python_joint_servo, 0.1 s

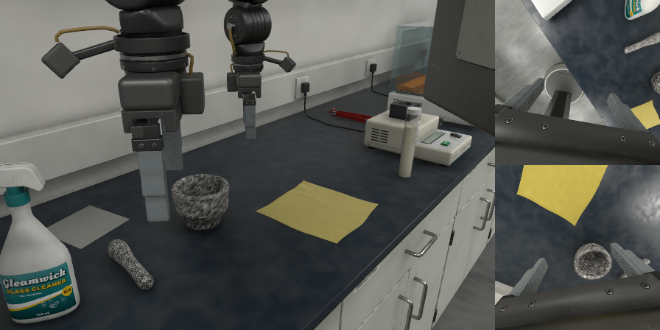R joints -35 111 6 121 -55 1 129, 345 -517 1023, 0 0 -100, 0 100 0, 110. L joints 120 -13 -121 95 -49 25 -160, 453 -60 1107, 0 0 -100, 0 -100 0, 110. Torso joints 858. Camera 380 339 1293, -3 -92 -39, -100 4 -1
right.servo_j([-0.607, 1.946, 0.106, 2.110, -0.962, 0.009, 2.250])
right.gripper.move(0.110)
left.servo_j([2.088, -0.229, -2.116, 1.663, -0.861, 0.445, -2.801])
left.gripper.move(0.110)
torso.move(0.858)

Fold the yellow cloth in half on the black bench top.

right.servo_j([-0.608, 1.946, 0.106, 2.108, -0.961, 0.009, 2.248])
right.gripper.move(0.099)
left.servo_j([2.088, -0.230, -2.117, 1.660, -0.861, 0.446, -2.801])
